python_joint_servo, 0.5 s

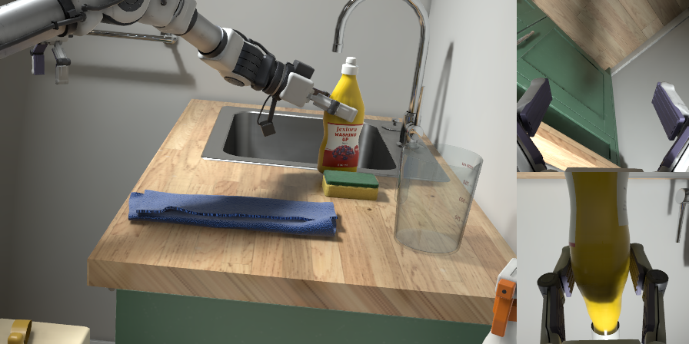R joints 115 -5 54 -93 -35 112, 884 -307 136, 78 -52 -35, 56 83 0, 50. L joints 147 0 97 0 -50 0, 565 248 106, 0 0 -100, 0 100 0, 96. Torso joints 606. Camera -123 -1124 412, 66 68 -31, 73 -68 9
right.servo_j([2.014, -0.096, 0.943, -1.619, -0.613, 1.953])
right.gripper.move(0.050)
left.servo_j([2.566, 0.000, 1.697, -0.002, -0.868, 0.001])
left.gripper.move(0.096)
torso.move(0.606)

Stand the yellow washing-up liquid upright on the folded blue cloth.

right.servo_j([2.155, -0.133, 1.101, -1.620, -0.623, 1.996])
right.gripper.move(0.040)
